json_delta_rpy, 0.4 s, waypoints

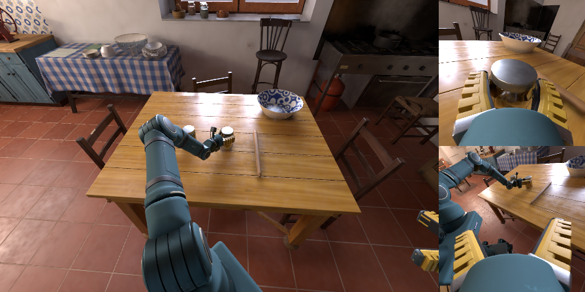R 476 -119 349, -8 93 -36, 99 3 -14, 87. L 586 600 87, 98 15 -10, 15 -99 0, 67. Camera 63 61 759, 46 53 -71, 75 -66 0

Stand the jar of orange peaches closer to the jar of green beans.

{"right": {"position": {"x": 0.3, "y": 0.0, "z": 0.0}}, "left": {"position": {"x": -0.3, "y": -0.3, "z": -1.6}, "rotation": {"roll": -0.1, "pitch": 0.0, "yaw": 0.5}, "grip": 0.99}}
